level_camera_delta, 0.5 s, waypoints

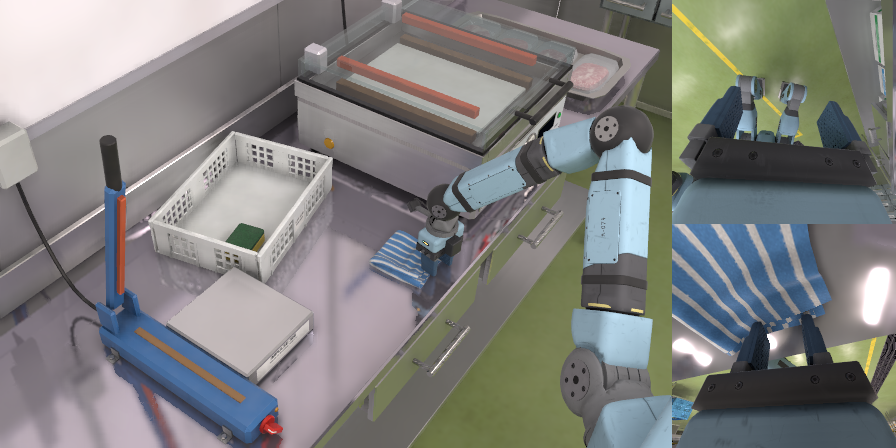R 235 1205 1235, 0 100 -2, 74 1 67, 42. L -30 1041 435, 0 100 0, -15 0 99, 94. Camera 2071, 1 66 75, 100 -1 0

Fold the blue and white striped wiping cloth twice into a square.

R500502500 L500500500
